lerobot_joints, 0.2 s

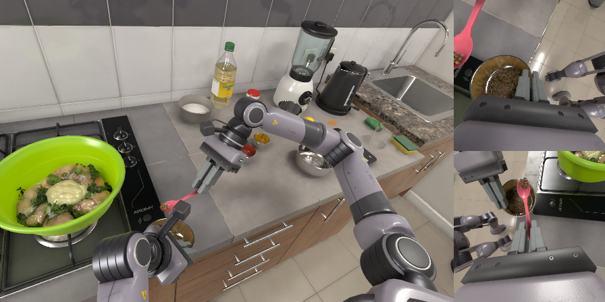R joints 90 76 -72 101 -62 78 -34, 452 -318 150, 26 57 -78, 88 -47 -4, 11. L joints 77 -17 -55 51 -94 89 -56, 428 -189 86, -28 -54 -80, -88 48 -2, 8. Torso joints 300. Camera 357 43 624, 11 -73 -68, -94 -30 17
{"right_j1.pos": 90.1, "right_j2.pos": 75.6, "right_j3.pos": -71.8, "right_j4.pos": 100.5, "right_j5.pos": -62.4, "right_j6.pos": 77.5, "right_j7.pos": -34.4, "right_grip.pos": 12, "left_j1.pos": 77.3, "left_j2.pos": -17.2, "left_j3.pos": -55.4, "left_j4.pos": 50.6, "left_j5.pos": -94.1, "left_j6.pos": 88.8, "left_j7.pos": -56.2, "left_grip.pos": 8, "t1.pos": 300.0}

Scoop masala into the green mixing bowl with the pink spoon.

{"right_j1.pos": 94.5, "right_j2.pos": 66.0, "right_j3.pos": -74.6, "right_j4.pos": 87.5, "right_j5.pos": -63.5, "right_j6.pos": 79.9, "right_j7.pos": -36.5, "right_grip.pos": 0, "left_j1.pos": 77.3, "left_j2.pos": -17.2, "left_j3.pos": -55.4, "left_j4.pos": 50.7, "left_j5.pos": -94.1, "left_j6.pos": 88.7, "left_j7.pos": -56.2, "left_grip.pos": 0, "t1.pos": 300.1}
